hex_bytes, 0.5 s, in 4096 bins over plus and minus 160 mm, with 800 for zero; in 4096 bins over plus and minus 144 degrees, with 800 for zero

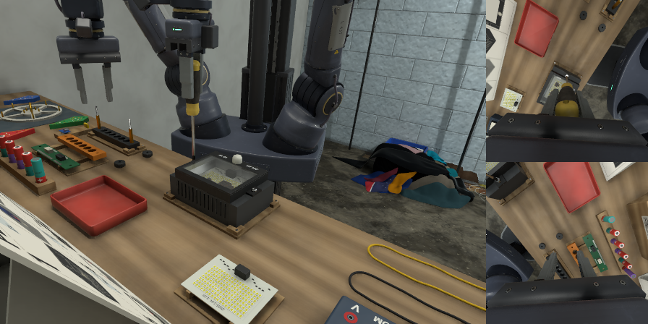R -307 190 691, 0 100 0, -89 1 -45, 39. L -88 145 608, -1 100 0, 26 0 97, 33. Base. Camera 1163, 2 43 90, 100 -5 0

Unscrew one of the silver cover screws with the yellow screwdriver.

800800800800800800A4B7EC7FB80680080148AFFF800800800
